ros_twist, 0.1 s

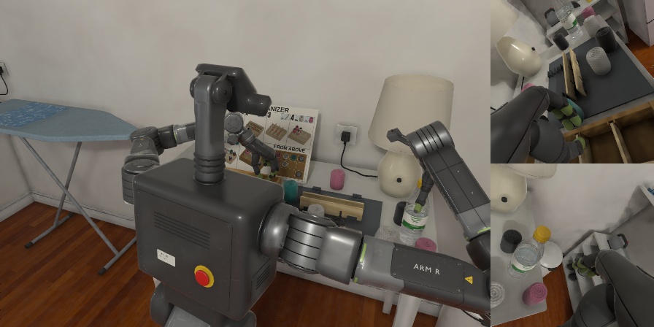R 410 -415 233, 0 0 -100, 86 -50 0, 96, tips 15 -12 123, 21 106 124, 4 106 125, -13 107 122, -28 104 102. L 488 107 117, -4 -5 -100, -34 94 -3, 17, tips 15 -30 124, 23 -62 125, 6 -63 125, -10 -40 66, -22 -39 60. Camera -417 -391 738, 74 47 -48, 52 -85 -4

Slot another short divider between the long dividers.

right_twist: {linear: {x: 0.000, y: 0.000, z: 0.000}, angular: {x: 0.00, y: 0.00, z: 0.00}}
right_gripper: {position: 0.096}
right_thumb: {thumb_x: 0.000, thumb_y: 0.000, thumb_z: 0.000}
right_index: {index_x: 0.000, index_y: 0.000, index_z: 0.000}
right_middle: {middle_x: 0.000, middle_y: 0.000, middle_z: 0.000}
right_ring: {ring_x: 0.000, ring_y: 0.000, ring_z: 0.000}
right_little: {little_x: 0.000, little_y: 0.000, little_z: 0.000}
left_twist: {linear: {x: 0.027, y: -0.082, z: 0.026}, angular: {x: 0.04, y: -0.02, z: 0.68}}
left_gripper: {position: 0.018}
left_thumb: {thumb_x: 0.000, thumb_y: 0.000, thumb_z: 0.000}
left_index: {index_x: 0.000, index_y: 0.000, index_z: 0.000}
left_middle: {middle_x: 0.000, middle_y: 0.000, middle_z: 0.000}
left_ring: {ring_x: 0.000, ring_y: 0.000, ring_z: 0.000}
left_little: {little_x: 0.000, little_y: 0.000, little_z: 0.000}
